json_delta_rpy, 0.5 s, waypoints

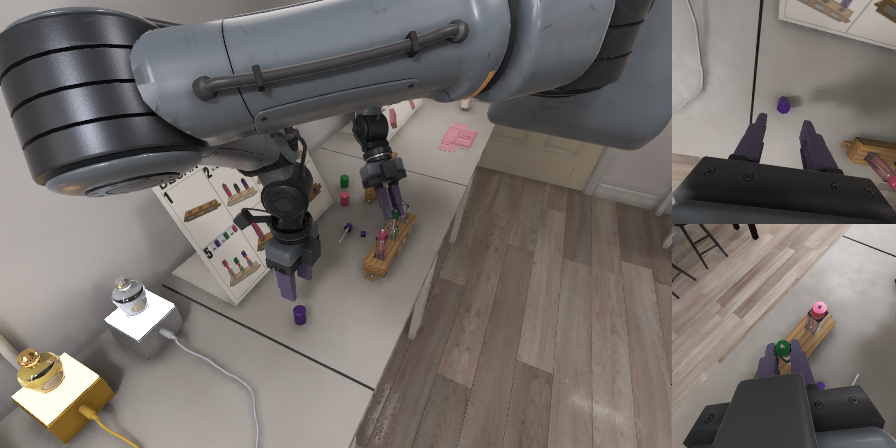R 247 -55 898, -53 46 -71, 65 76 0, 20. L 323 246 913, 0 0 -100, 1 -100 0, 46. Camera 46 624 1440, 35 -68 -64, -89 -46 0

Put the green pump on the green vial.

{"right": {"position": {"x": 0.0, "y": -0.2, "z": -17.9}, "grip": 0.15}, "left": {"position": {"x": 0.0, "y": 0.2, "z": 0.0}}}
